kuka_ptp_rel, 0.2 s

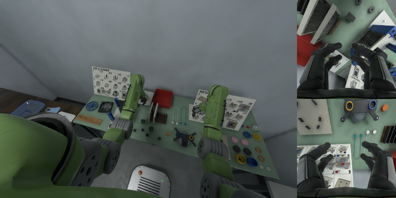R joints 6 16 36 59 125 142 29, 579 -246 209, 0 0 -100, 0 100 0, 78, tips 18 -47 146, 18 47 147, -18 47 147, -18 -47 147. L joints 3 16 27 67 125 141 73, 572 228 190, 0 0 -100, -66 75 0, 24, tips 18 20 146, 18 -20 146, -18 -20 147, -18 20 146. Torso joints 847. Base. Head 16 52. Camera 108 21 887, 59 17 -79, 27 -96 0

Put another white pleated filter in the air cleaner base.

R: PTP_REL {A1 -0.01, A2 0.09, A3 -0.03, A4 -0.07, A5 -0.01, A6 0.00, A7 0.01}
R: GRIP(78.3)
L: PTP_REL {A1 -4.07, A2 -3.09, A3 2.70, A4 -0.10, A5 0.56, A6 -0.96, A7 -9.75}
L: GRIP(23.6)
